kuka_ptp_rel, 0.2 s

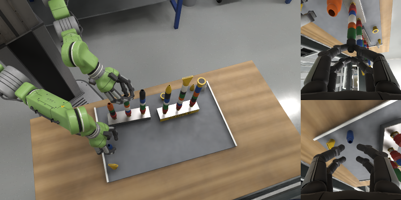R joints -17 16 46 39 153 105 35, 630 -2 104, 21 18 -96, -63 77 0, 29, tips 18 -22 146, 18 22 147, -18 22 146, -18 -22 146. L joints -18 -19 69 74 11 -116 -13, 573 156 239, 57 30 -77, -49 87 -2, 10, tips 18 13 145, 18 -13 146, -18 -4 145, -18 6 145. Torso joints 760. Base. Camera 912 -56 992, -32 31 -89, 69 73 1

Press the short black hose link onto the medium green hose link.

R: PTP_REL {A1 0.02, A2 0.24, A3 -0.18, A4 -0.16, A5 0.05, A6 -0.08, A7 0.02}
R: GRIP(28.6)
L: PTP_REL {A1 0.12, A2 -0.03, A3 -0.32, A4 -0.04, A5 -0.19, A6 0.52, A7 -0.20}
L: GRIP(0.0)
L: SET_thumb({thumb_x 0.6, thumb_y -7.2, thumb_z -5.2})
L: SET_index({index_x 0.0, index_y 9.0, index_z -9.1})
L: SET_middle({middle_x 0.0, middle_y 8.1, middle_z -10.0})
L: SET_ring({ring_x 0.0, ring_y -9.1, ring_z -10.0})
